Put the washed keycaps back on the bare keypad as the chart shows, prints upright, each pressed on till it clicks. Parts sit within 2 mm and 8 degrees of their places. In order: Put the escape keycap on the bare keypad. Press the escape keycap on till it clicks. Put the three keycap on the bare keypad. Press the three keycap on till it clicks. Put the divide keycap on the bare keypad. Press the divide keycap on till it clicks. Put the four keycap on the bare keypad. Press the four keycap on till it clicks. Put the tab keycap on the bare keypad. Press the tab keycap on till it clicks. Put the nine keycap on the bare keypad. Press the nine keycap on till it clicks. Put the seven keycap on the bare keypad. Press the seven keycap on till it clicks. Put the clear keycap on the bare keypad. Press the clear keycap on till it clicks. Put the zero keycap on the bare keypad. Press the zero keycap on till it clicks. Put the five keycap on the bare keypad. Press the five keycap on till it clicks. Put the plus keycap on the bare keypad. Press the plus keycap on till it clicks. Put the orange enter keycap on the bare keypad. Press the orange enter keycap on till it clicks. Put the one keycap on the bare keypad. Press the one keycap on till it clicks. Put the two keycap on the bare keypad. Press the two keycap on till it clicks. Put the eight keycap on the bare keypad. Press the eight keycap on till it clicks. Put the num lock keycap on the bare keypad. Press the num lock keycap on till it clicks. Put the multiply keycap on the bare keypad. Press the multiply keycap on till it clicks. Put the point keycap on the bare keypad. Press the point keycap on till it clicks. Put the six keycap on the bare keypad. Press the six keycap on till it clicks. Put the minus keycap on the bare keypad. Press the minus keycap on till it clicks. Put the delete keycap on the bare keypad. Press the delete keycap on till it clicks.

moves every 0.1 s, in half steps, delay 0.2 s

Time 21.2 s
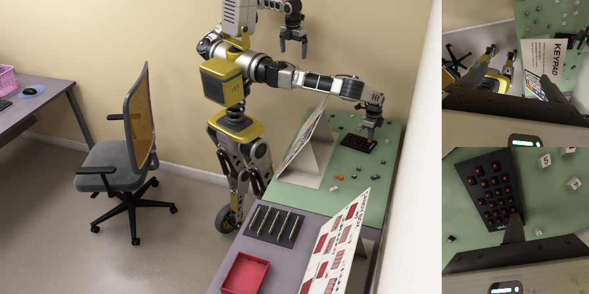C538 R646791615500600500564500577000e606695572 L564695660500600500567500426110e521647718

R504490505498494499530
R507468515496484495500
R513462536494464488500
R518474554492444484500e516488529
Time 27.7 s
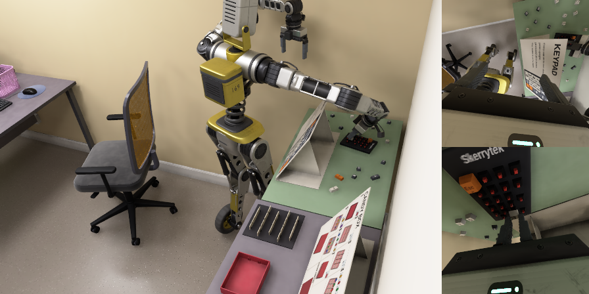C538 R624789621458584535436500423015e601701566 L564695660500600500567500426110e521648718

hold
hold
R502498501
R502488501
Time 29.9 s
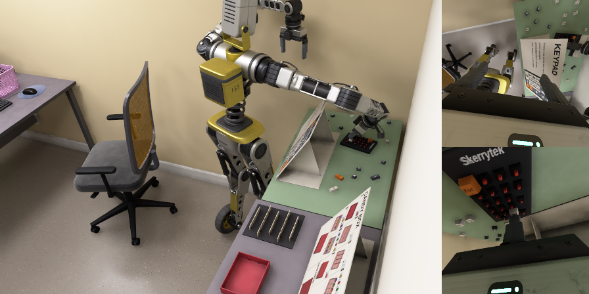C538 R624790621458584535436500423000e601701566 L564695660500600500567500426110e521648718

R498464530497506498500
R492460566491516491500
R488478597488522486500
R486500613488524486500e525504540
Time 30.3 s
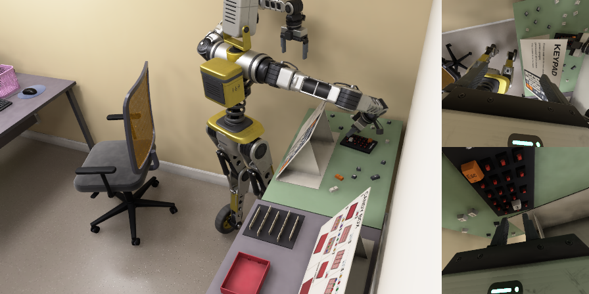C538 R624785625460585534434499425030e601700565 L564696660500600500567500426110e521648718

R488514607488524486500
R490516583490520490500
R492514553492514494500
R497508525
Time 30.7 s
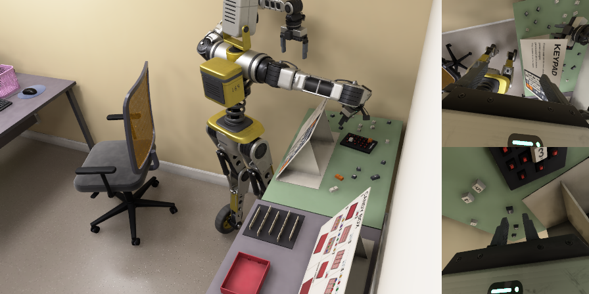C538 R621786647475591532422500437030e605701572 L564695660500600500567500426110e521648718

hold
R502500501
R500500500
R500504500
R500520497500502500500
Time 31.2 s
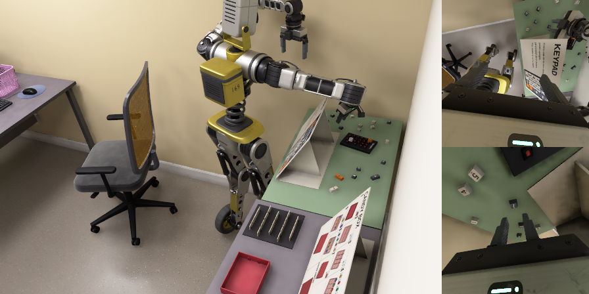C538 R620787652478593530419500441030e608702577 L564695660500600500567500426110e521648718

R500536497500504500500
R500538497
R500528500
R500516500
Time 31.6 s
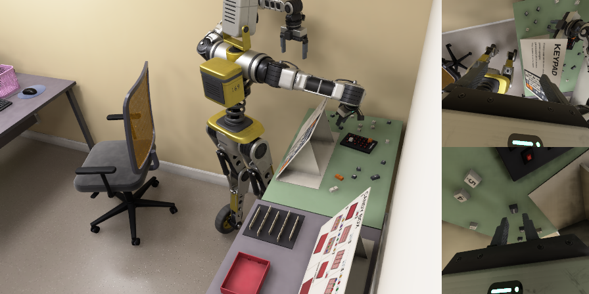C538 R620792652478593530418499442030e608704578 L564695660500600500567500426110e521648718

R500508500
hold
R500500500
R500500500500500500482
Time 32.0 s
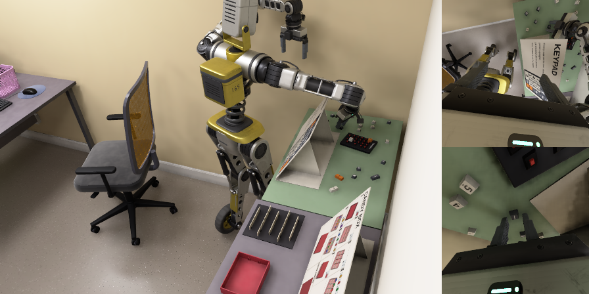C538 R620795652478593531418500442030e608706579 L564695660500600500567500426110e521648718

hold
R500500500
hold
R500494500
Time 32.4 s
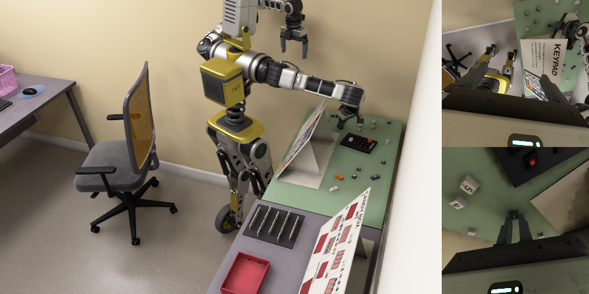C538 R620795652478593531418500442015e608706580 L564695660500600500567500426110e521648718

R500468500
R500446500
R500458500
R500484500500500500500
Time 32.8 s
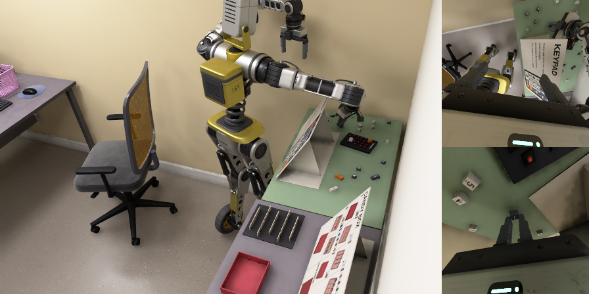C538 R620791652478593531418500443015e608705578 L564695660500600500567500426110e521648718

hold
hold
R508496481500496500500
R518490461500492500500
R530486438500488500500
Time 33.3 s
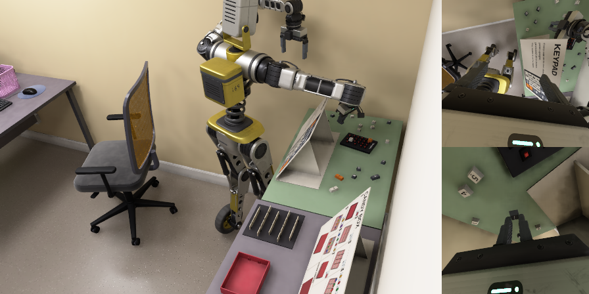C538 R620787652478593531418500443015e607703577 L564695660500600500567500426110e521648718

R538484422500482500500
R544488411500480500500
R546496405500480500500
R543504408499480502500
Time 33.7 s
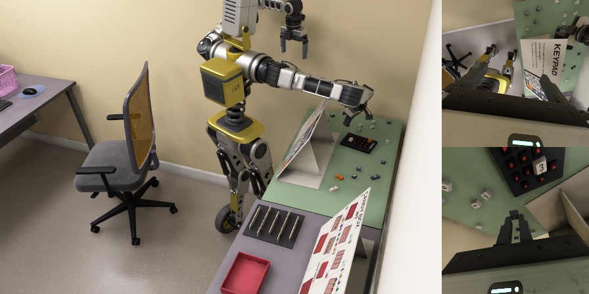C538 R625785642476593529422500437015e604700571 L564695660500600500567500426110e521648718

R539510417499480502500
R530512438500484500500
R522510459500490500500
R511504478
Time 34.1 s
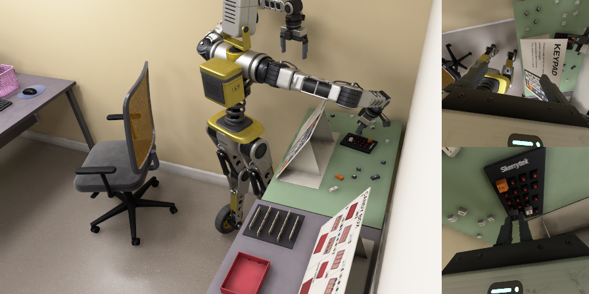C538 R635785621471593525434500425015e602699567 L564695660500600500567500426110e521648718

hold
R500500500
hold
R500502500
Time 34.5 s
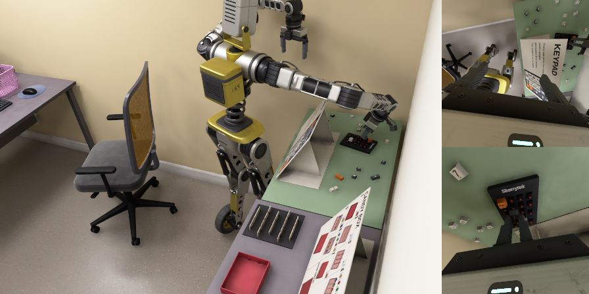C538 R638786615470592524437500422015e602700567 L564695660500600500567500426110e521648718

R500508500
R499516502
R500520503
R502520501
R500514500
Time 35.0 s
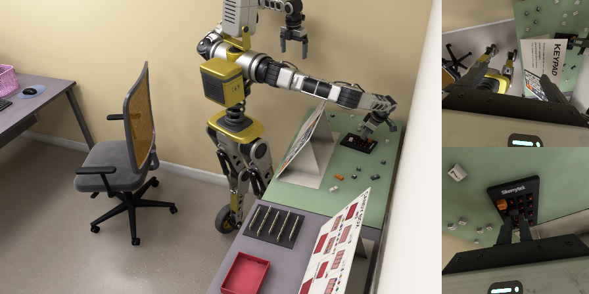C538 R638787615470593523437499422015e603701568 L564695660500600500567500426110e521648718

R498508499501500498514e503494502
R499502502501500498504
hold
R500500500
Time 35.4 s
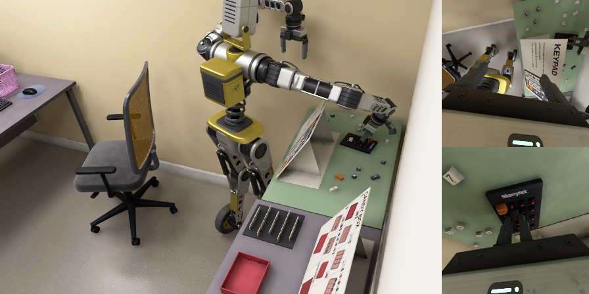C538 R638791615470593524437500422020e603701569 L564696660500600500567500426110e521648718

hold
R500488500
R500478500
R501482498
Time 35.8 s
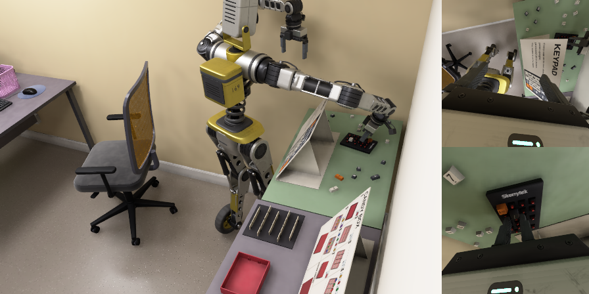C538 R638790615471593524437500422019e603701569 L564695660500600500567500426110e521648718

hold
hold
hold
R499500502500500500481
hold
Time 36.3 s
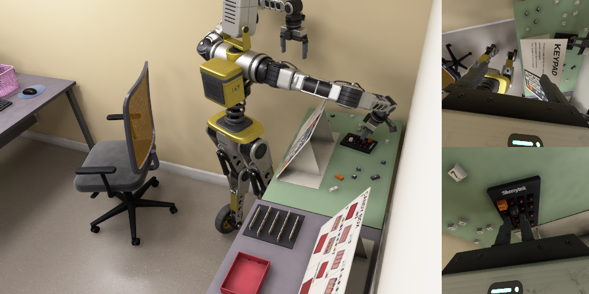C538 R638788615471593524437500422019e603700568 L564695660500600500567500426110e521648718

hold
hold
R500510500
R500526500
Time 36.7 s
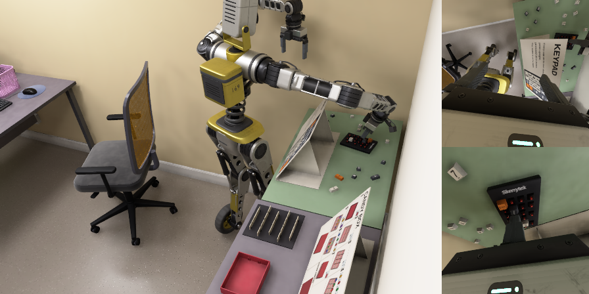C538 R638788615471593524437500422000e603700568 L564695660500600500567500426110e521648718

R497528500
hold
hold
hold
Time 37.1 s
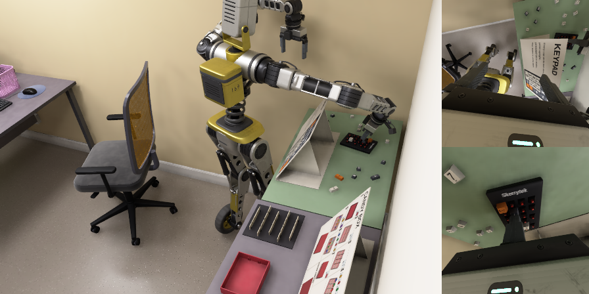C538 R638790616471593524437501422000e603701569 L564695660500600500567500426110e521648718

hold
R501490508497500498530
R504468522495502497500
R508462555491506489500
R512474580484510481500
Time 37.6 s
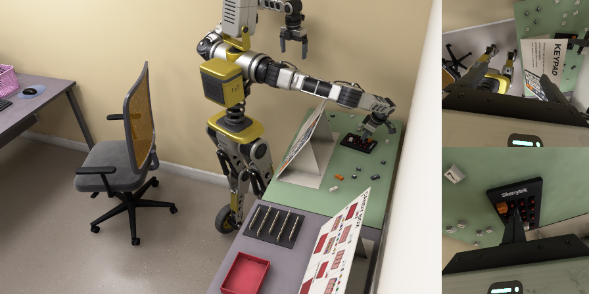C538 R638789616472593523437500422015e603700569 L564696660500600500567500426110e521648718

R514490598481510479500
R516504602479512478500
R520514596479512478500
R524518581481510479500
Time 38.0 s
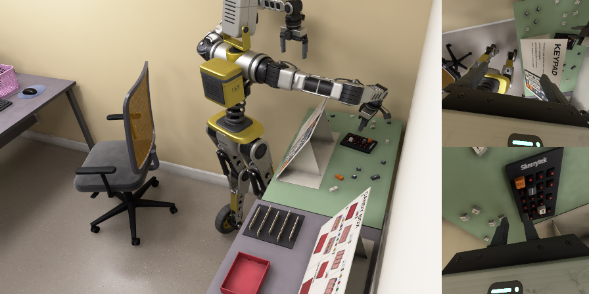C538 R640784628481597517433500426030e606700574 L564695660500600500567500426110e521648718

R520518558486508485500
R513514536490506490500
R506506516
R501502506500500497500
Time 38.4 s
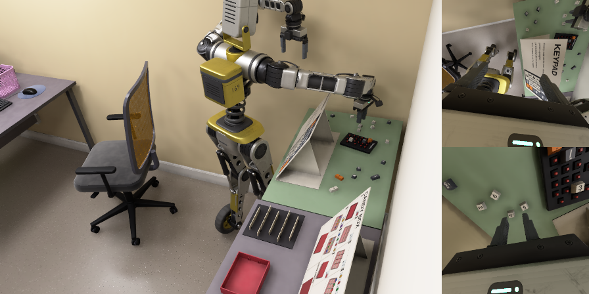C538 R644787649498600502427500431030e612703591 L564695660500600500567500426110e521648718

R500500500
hold
R500502500
R500518500
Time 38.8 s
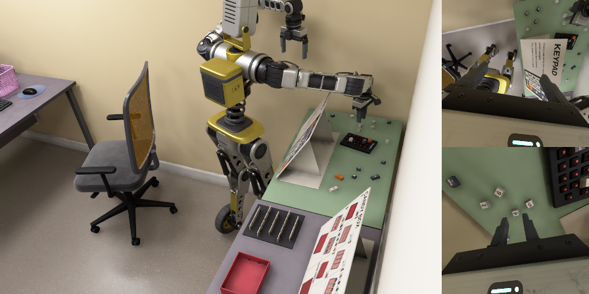C538 R645788651500600500426500432030e613704594 L564695660500600500567500426110e521648718

R500534497
R500536497
R500528497
R500518500
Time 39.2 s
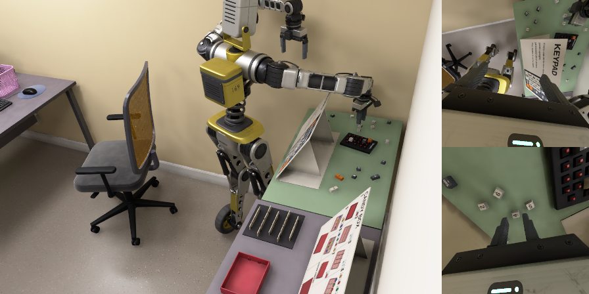C538 R645792650500600500427500432030e613705595 L564695660500600500567500426110e521648718

R500508500
hold
R500500500500500500482
hold
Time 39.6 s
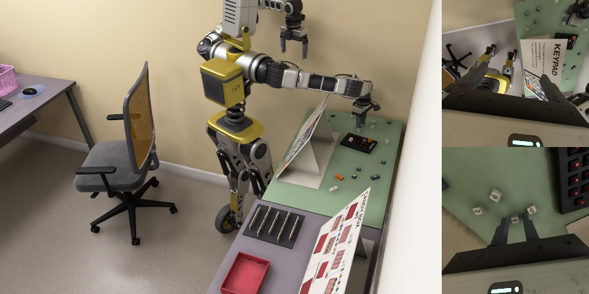C538 R645796650500600500427500432030e612707596 L564695660500600500567500426110e521648718

hold
hold
R500496500
R500470500
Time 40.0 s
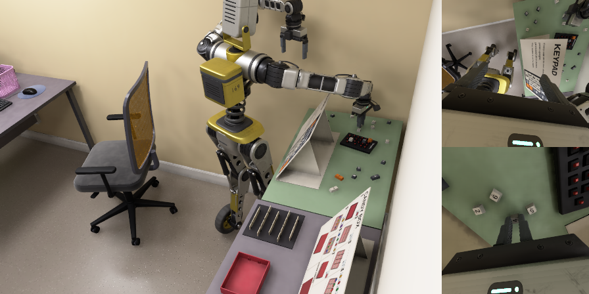C538 R645796650500600500427500432015e612707596 L564695660500600500567500426110e521648718

R500446500
R500456500
hold
hold
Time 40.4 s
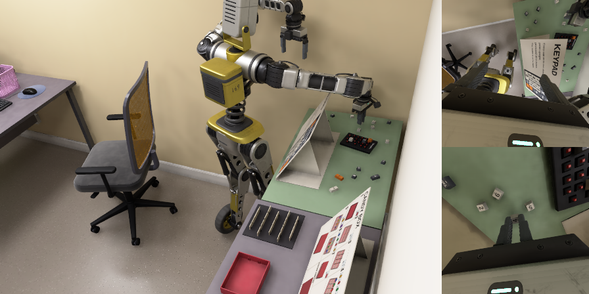C538 R645790650500600500427500432015e613704594 L564695660500600500567500426110e521648718

hold
hold
R497496490500516500500e500490493
R493494478500534500500
R488490465500554500500
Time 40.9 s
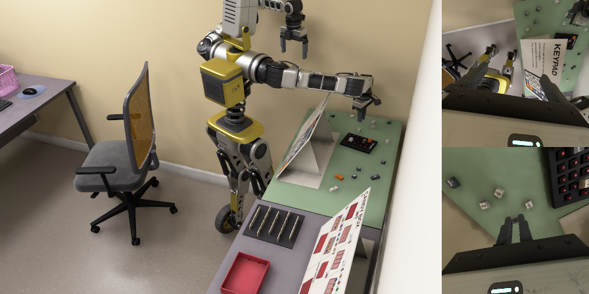C538 R645788650500600500427500432015e613704593 L564695660500600500567500426110e521648718

R482488456500568500500
R480488449500578500500
R479492446500582500500
R481498444500586500500
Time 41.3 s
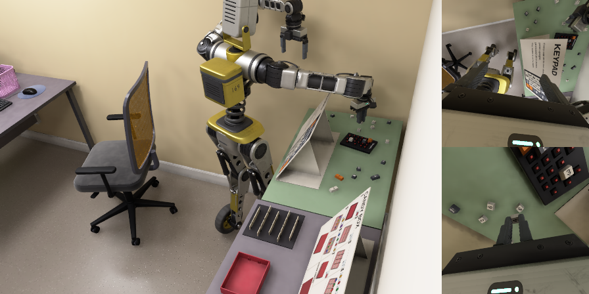C538 R643786643500600500407500463015e611701586 L564695660500600500567500426110e521648718

R481502447500586500500
R480506449500580500500
R482508453500572500500
R488506465500554500500
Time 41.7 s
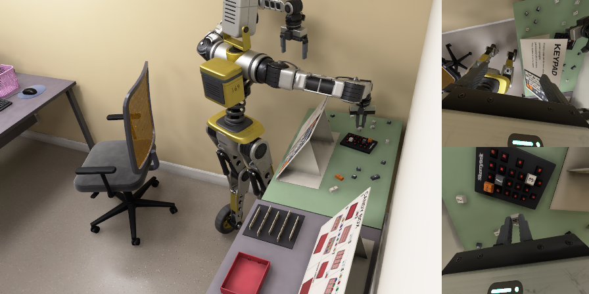C538 R638785632500600500403500523015e607699575 L564695660500600500567500426110e521648718

R492504477499536502500
R495502489499518502500
R498502496500506500500
hold
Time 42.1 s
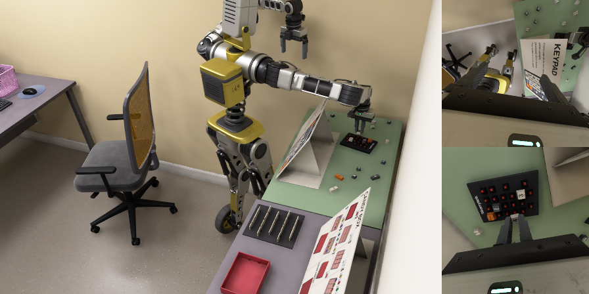C538 R636787624500600500420500560015e604698569 L564695660500600500567500426110e521648718

R500500500500500500500
R500500500
R500508500
R500516500
R498520499
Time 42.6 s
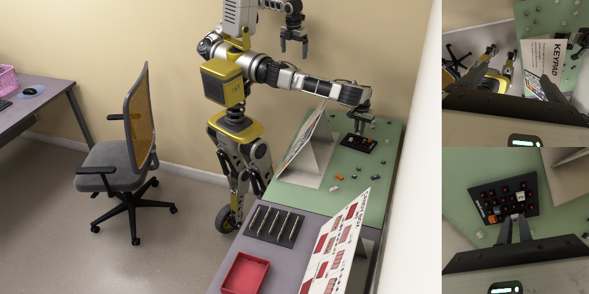C538 R635787624500600500422500563015e603698569 L564695660500600500567500426110e521648718

R500518500
R499514502
R499508502500500500504
hold
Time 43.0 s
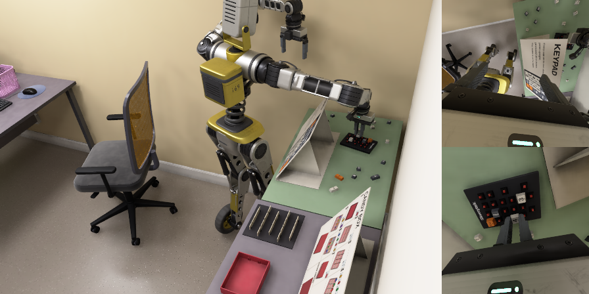C538 R635790623500600500422500563015e604699570 L564695660500600500567500426110e521648718

R500498500
R500488500
R500480500
R500484500
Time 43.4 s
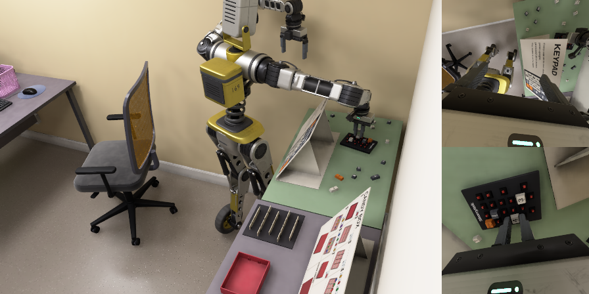C538 R635791624500600500422500563019e604700570 L564695660500600500567500426110e521648718

hold
hold
hold
R500500500500500500481
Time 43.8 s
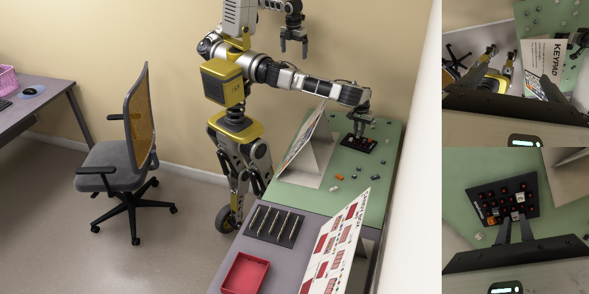C538 R635788624500600500422500563019e604699569 L564695660500600500567500426110e521648718

hold
hold
hold
R502508501
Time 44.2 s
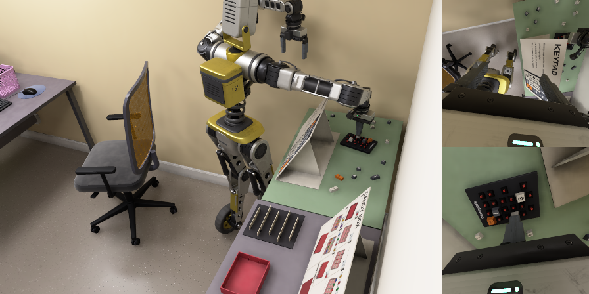C538 R635788624500600500422500563000e604699569 L564695660500600500567500426110e521648718

R502524501e508502513
R502528501
R502516501
hold
hold
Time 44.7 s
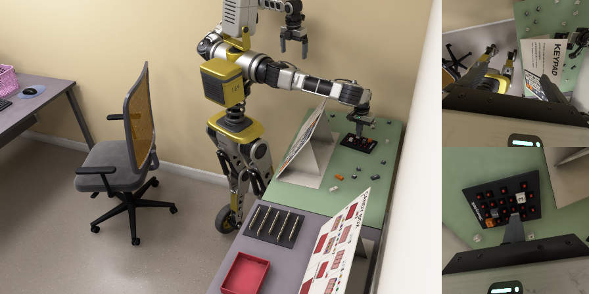C538 R635791624500600500422500563000e605699571 L564695660500600500567500426110e521648718

R510488507504500498530
R527466517508498496500
R558460539515498489500
R584472558522498483500
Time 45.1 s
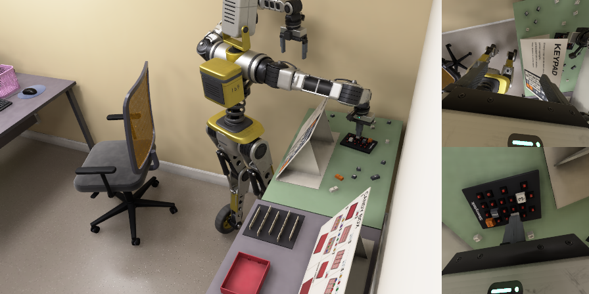C538 R636790624500600500422500563012e605699570 L564696660500600500567500426110e521648718

R596484566525496479500
R600492564528496478500
R599500561529496476500
R598506560529496476500
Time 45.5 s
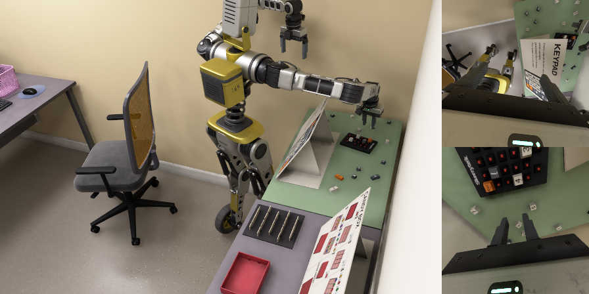C538 R652784635511598515421500561030e607699575 L564695660500600500567500426110e521648718

R591512555528496478500
R583514549526496481500
R564512538520498485500
R543508526513498489500
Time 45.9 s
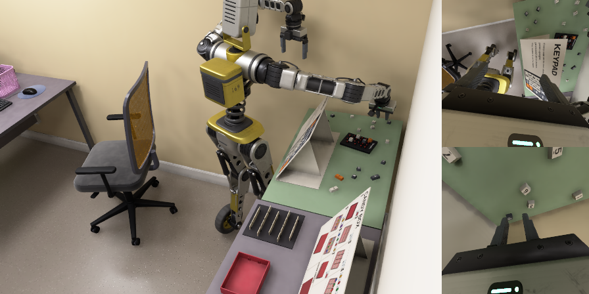C538 R672785647525590535419500559030e610705584 L564695660500600500567500426110e521648718

R521504512506498495500
hold
hold
hold
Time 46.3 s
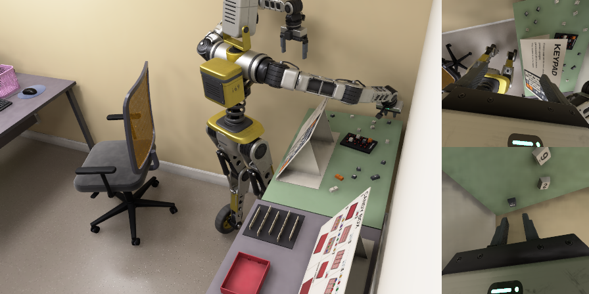C538 R682787653531584544418500557030e611711592 L564695660500600500567500426110e521648718

R501522498500502500500
R501540498500504500500
R498540499
R500526500
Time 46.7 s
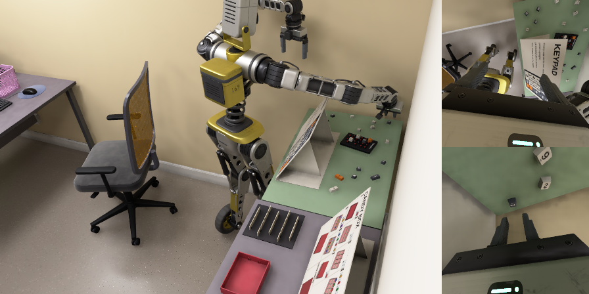C538 R682788653531584544418500558030e610712593 L564695660500600500567500426110e521648718

R500514500
R500508500
hold
hold
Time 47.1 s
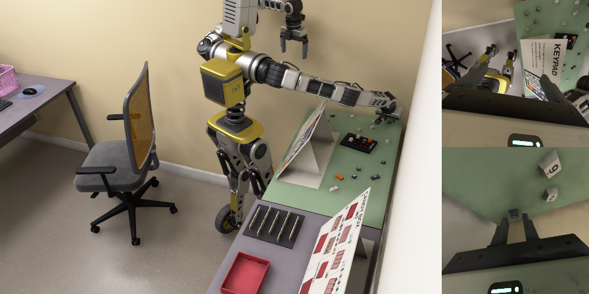C538 R682794653531584544419500559030e610716595 L564695660500600500567500426110e521648718

R500500500500500500482
hold
hold
hold
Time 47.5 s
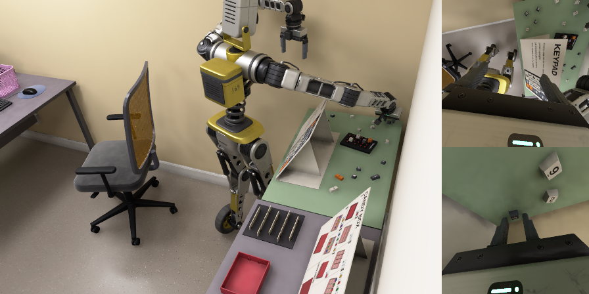C538 R682795653532584544419500559024e610716596 L564695660500600500567500426110e521648718

R500494500
R500470500
R501446498e507460476
R501456498
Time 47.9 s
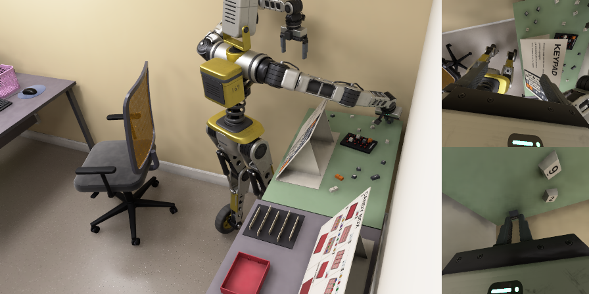C538 R682794653531584544419500559015e610716595 L564695660500600500567500426110e521648718

hold
hold
hold
R491498489500512500500
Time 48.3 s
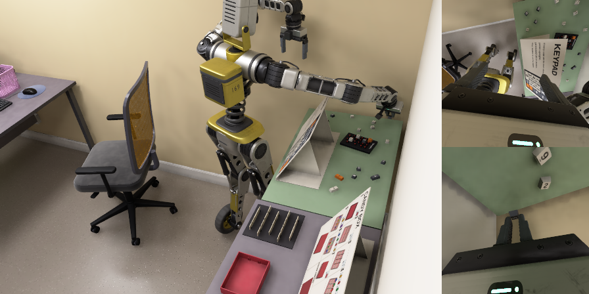C538 R682787653532584544419500558015e611710592 L564695660500600500567500426110e521648718

R480494476500526500500
R473492466500536500500
R469492464500540500500
R465492460500544500500e486486454
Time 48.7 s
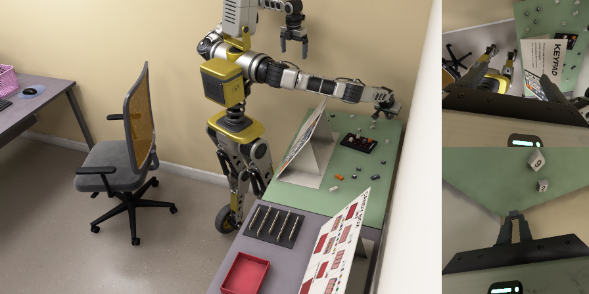C538 R679786650537584540427500568015e610707588 L564695660500600500567500426110e521648718

R461492455499552502500e479502451
R458492448500558500500
R455492443501564498500
R451492441501568498500
